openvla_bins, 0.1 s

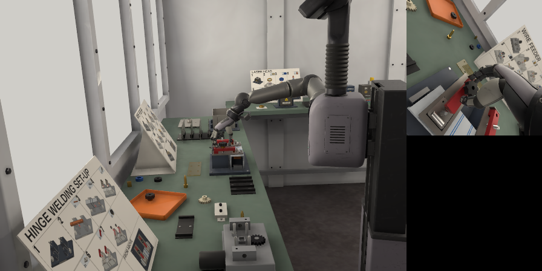R 84 36 1590, 7 97 25, -99 9 -11, 41, tips 13 13 104, 20 66 105, 5 66 105, -9 34 55. Base. Camera 1403, -5 -97 -25

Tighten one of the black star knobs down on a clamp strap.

128 128 128 126 95 119 129 128 128 128 128 128 128 128 128 128 128 128 128 128 128 128
